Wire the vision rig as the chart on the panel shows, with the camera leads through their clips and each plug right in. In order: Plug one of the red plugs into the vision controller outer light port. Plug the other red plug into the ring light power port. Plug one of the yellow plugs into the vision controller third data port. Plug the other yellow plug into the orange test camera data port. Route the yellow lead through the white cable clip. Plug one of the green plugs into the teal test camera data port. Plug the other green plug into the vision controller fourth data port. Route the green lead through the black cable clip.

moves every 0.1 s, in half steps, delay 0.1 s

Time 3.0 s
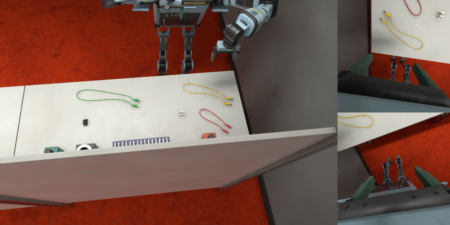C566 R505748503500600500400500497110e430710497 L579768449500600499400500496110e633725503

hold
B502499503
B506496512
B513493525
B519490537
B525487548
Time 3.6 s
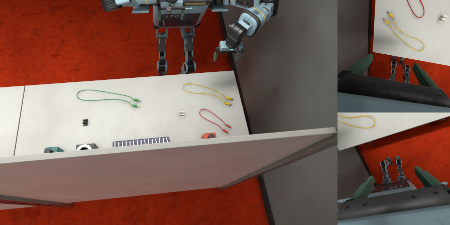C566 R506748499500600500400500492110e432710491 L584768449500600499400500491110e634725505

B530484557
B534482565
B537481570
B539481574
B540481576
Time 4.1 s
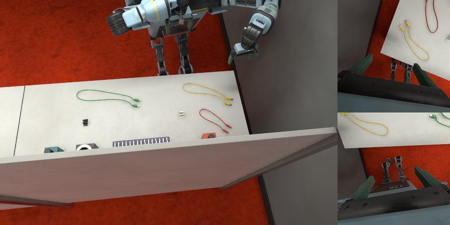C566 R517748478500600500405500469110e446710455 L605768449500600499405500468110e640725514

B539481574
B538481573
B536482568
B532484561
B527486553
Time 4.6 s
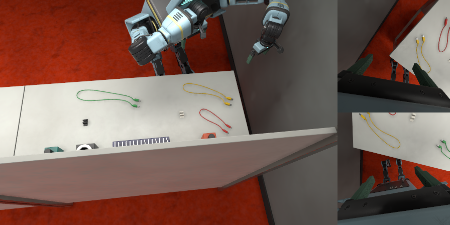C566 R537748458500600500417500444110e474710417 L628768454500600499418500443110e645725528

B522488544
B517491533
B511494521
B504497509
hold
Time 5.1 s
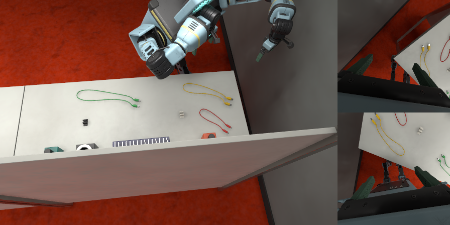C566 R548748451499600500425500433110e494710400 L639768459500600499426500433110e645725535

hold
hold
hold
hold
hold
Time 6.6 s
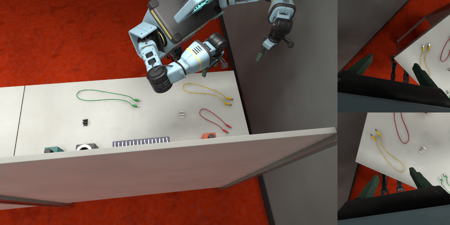C566 R560769428503600497430500429077e494726391 L639768460500600499426500433110e645725536

R538562430497494497493
R539562428497494497500
R538560430496494496493e502534490
R538562430496494496500e503532492
R538560430496494496492e509536494
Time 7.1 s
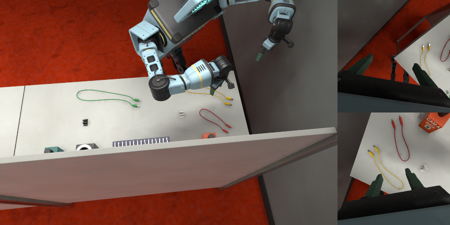C566 R570786408506600495434500424062e494738387 L639768459500600499426500433110e645725536

R539562428497494497500e513534496
R539560428499496496493
R538562430497496494500
R538562430496494496492
R539560431496494496500
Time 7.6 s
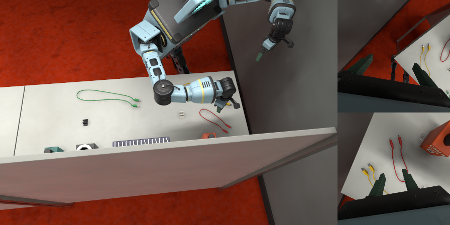C566 R580804388509599493438500421040e498747386 L639768460500600499426500433110e645725536

R539560431497494494493
R540560430499494496500
R539558431497494497496
R532548444496496496500
R523534461
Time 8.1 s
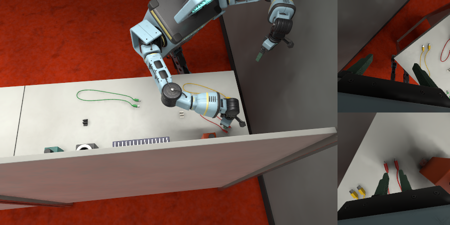C566 R590821369511599492443500418028e507758388 L639768459500600499426500433110e645725536

R513516482
hold
hold
hold
R496508501499500496500
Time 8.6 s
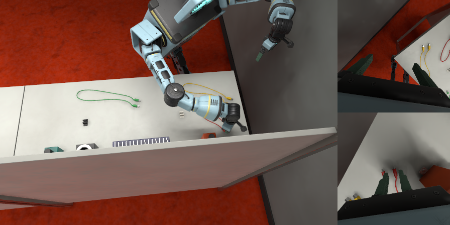C566 R592824366513599491443500418028e511761389 L639768460500600499426500433110e645725536

R489516506494500491500
R484526510493500490500
R487530510494500491500
R493530507
R497524503499498499500
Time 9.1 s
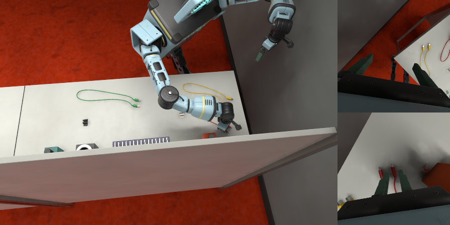C566 R589830368519597486443500418028e504763387 L639768460500600499426500433110e645725536

R500518500
R499514499
hold
hold
hold
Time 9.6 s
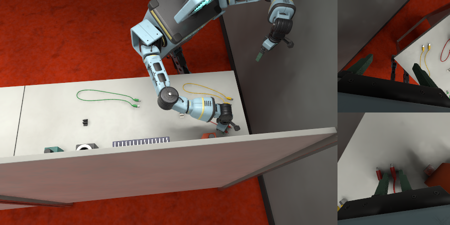C566 R589833368520597486444500417028e503765387 L639768460500600499426500433110e645725536

R500504500
R500508500
hold
hold
R500506500500500500472
hold
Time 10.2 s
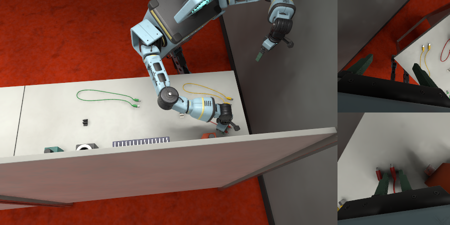C566 R589834368520597486444499417028e503766387 L639768460500600499426500433110e645725536

hold
hold
hold
hold
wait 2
R500492500
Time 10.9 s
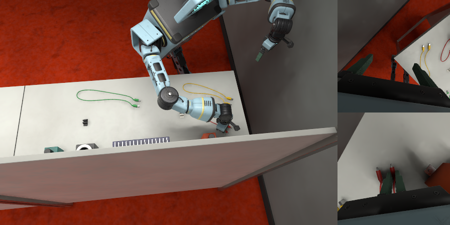C566 R589834368520597486444499417010e503766387 L639768460500600499426500433110e645725536

R500478500
R499456501
R493444510e484464496
R480444525
R463452539
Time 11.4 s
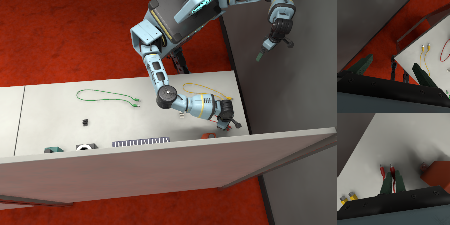C566 R588824369520597486444500417010e502761386 L639768460500600499426500433110e645725536

R450466552
R446472559
R453484552
R467488538
R483496520
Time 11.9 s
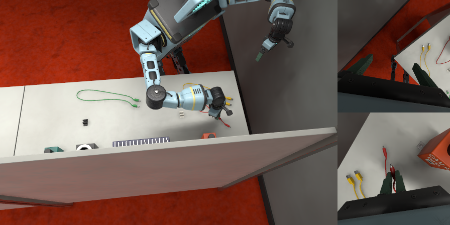C566 R575816383520597486444499417010e489755383 L639768460500600499426500433110e645725536

R494500506
hold
hold
hold
B499497495
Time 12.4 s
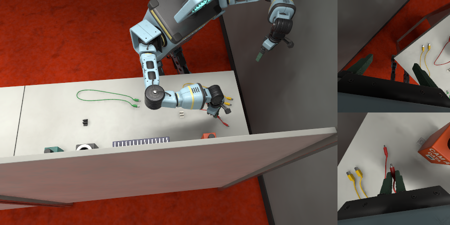C566 R574816384520597486444500417010e487755383 L639768460500600499426500433110e645725536

B496492485
B493485474
B490479465
B487474457
B486470451
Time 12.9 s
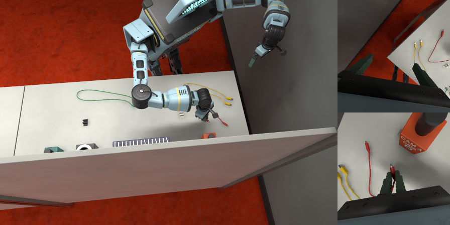C566 R554816377519597484437500422010e471755383 L625768446500600499420500440110e640725524

B485468446
B484468445
B484468445
B485469448
B486472453
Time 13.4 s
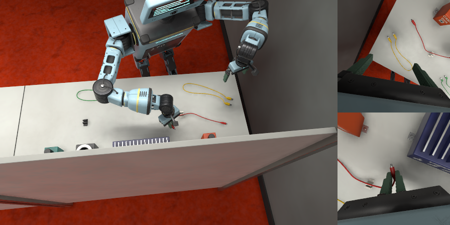C566 R505816367515597481422500437010e425755390 L589768420500600499410500457110e619725494

B488476459
B491481468
B494487478
B497494489
hold
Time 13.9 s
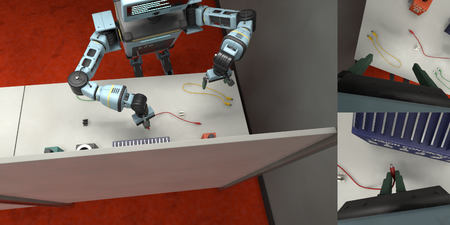C566 R474816367513597479415500447010e395755400 L564768409500600499405500469110e601725476

hold
hold
hold
R494500500
R480500497500508500500
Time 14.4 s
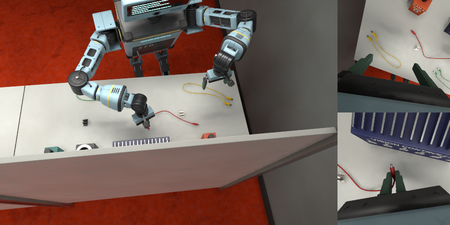C566 R474816367512597479415500447010e394755401 L564768409500600499405500469110e601725476

R461502491500516500500
R435504485500526500500
R417504481499532499500
R408504478499534499500
R406506478500536500500
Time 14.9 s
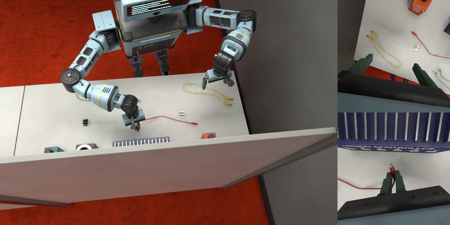C566 R458816363509597476406500467010e384755404 L564768409500600499405500469110e601725476

R410512476500532500500
R417518472500526500500e456502526
R437520472500516500500
R461518477
R483512488499502501500
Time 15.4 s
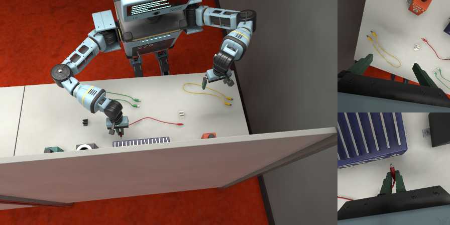C566 R437821357503597475401501490010e372757412 L564768409500600499405500469110e601725476

R493504496
hold
hold
hold
hold
R503500500
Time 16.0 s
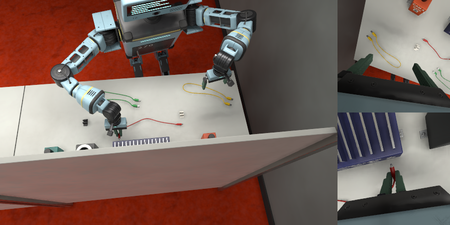C566 R435822356502597474400500490010e371757412 L564768409500600499405500469110e601725476

hold
R503500500
hold
hold
hold
R499504499
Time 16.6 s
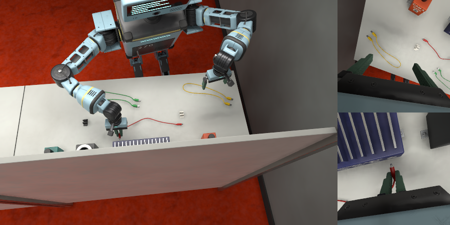C566 R436822356502597474400500490010e371757412 L564768409500600499405500469110e601725476

R499508496
R497512494
R496514493
R497514491499500499500
R499510487
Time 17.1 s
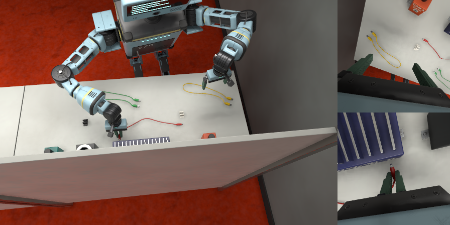C566 R435824355502597474400500490010e371758412 L564768409500600499405500469110e601725476

R500504486
R502502484
R502500487
R502500490
R502500490
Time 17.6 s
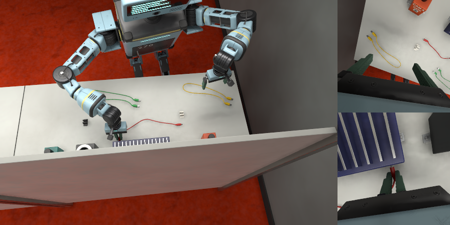C566 R435825351503597474400500490010e373759411 L564768409500600499405500469110e601725476

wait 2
R500500494
hold
R502500490
R502500484
R502500482
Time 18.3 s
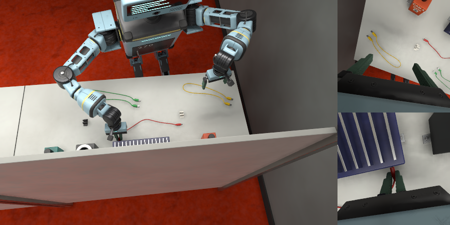C566 R435825351503597475400500490010e373759410 L564768409500600499405500469110e601725476

R502500479
hold
R500500486
hold
hold
R500500494
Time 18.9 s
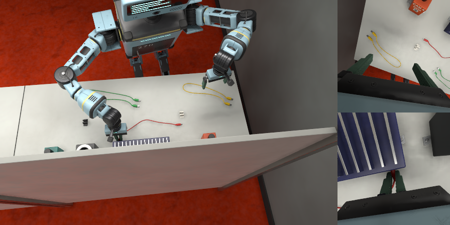C566 R435825349503597476401500490010e375759410 L564768409500600499405500469110e601725476

R500500503
R499500504
hold
R500500503
hold
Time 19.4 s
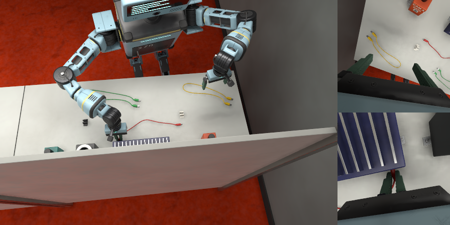C566 R435825350503596474401501490010e373759410 L564768408500600499405500469110e601725475

R500500503500500500514
hold
hold
hold
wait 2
R498484507 L507514504499500499494
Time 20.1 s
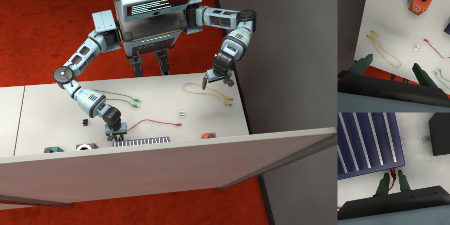C566 R435826350503596474400500490024e373760410 L564768409500600499405500469110e601725476

R500468514500502500500 L515530507496500499481
R504450521501512501500 L524548513496500499500
R512444524501524501500 L529560516496500499486
R524458522500542500500e521476488 L529566516493500498500
R532476519500558500500e536482479 L529566516493500498487
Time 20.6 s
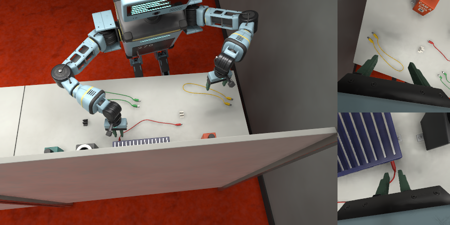C566 R436816354500596474400500500024e373756411 L569778411501600496405500469078e606730480

R537490515503564500500e551488472 L531564515493500498500
R539500512503568500500 L532566516493500498487
R539504512500568500500 L531564517492500497500
R538504513500568500500 L531566517493500496487
R539502512501568499500 L529564516494500497500e517528528
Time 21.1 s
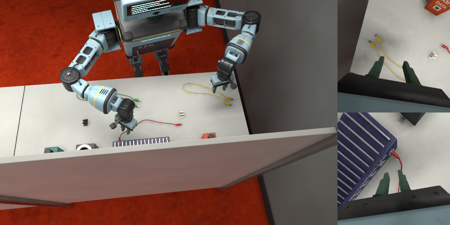C566 R446813358485597479418500557024e386753404 L578796416503599489405500469052e613739489

R539504512501568499500 L528562514493500498494e517526531
R541504513500568500500 L524552513e512522524
R541500513500568500500 L518534510496500499500e508514517
R541504513501568499500 L510520504
R541504513501566499500
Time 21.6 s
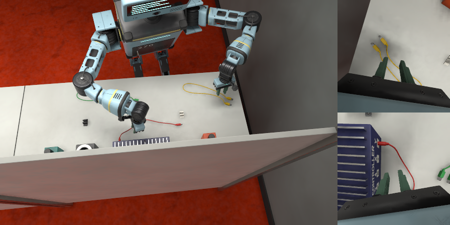C566 R458813362475597492469500595024e402755399 L585811419505599484405500469033e617746495

R544502513500568500500
R544502513500568500500
R544504513500566500500
R544504513500568500503e541502499
R544502513500568500500
